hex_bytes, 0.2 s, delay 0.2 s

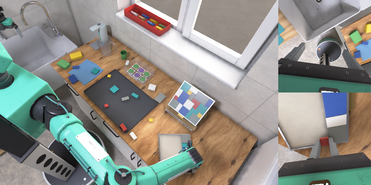R 239 1023 197, 0 100 0, 100 0 -1, 25. L -854 761 975, 0 100 0, 100 0 9, 110. Base. Camera 1065, 0 83 56, 100 0 0

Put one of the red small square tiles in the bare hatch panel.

7FD80580F800800800D28800800800800800800000800800800
